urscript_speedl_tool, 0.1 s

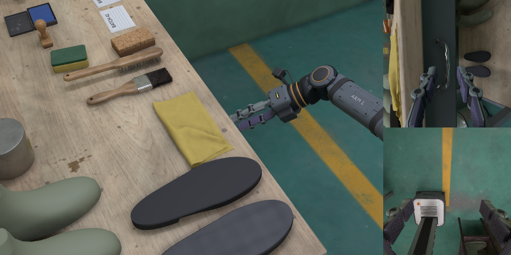R 631 679 1196, 0 100 0, 91 0 42, 106. L 77 854 800, -85 52 0, 51 83 24, 36. Camera 1694, -4 74 68, 100 6 0

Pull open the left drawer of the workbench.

speedl(in_tool([0.000, 0.000, 0.000, 0.00, 0.00, 0.00]), a=5) # right
rq_move(0) # right
speedl(in_tool([-0.026, 0.023, 0.038, 0.08, -0.07, 0.05]), a=5) # left
rq_move(169) # left
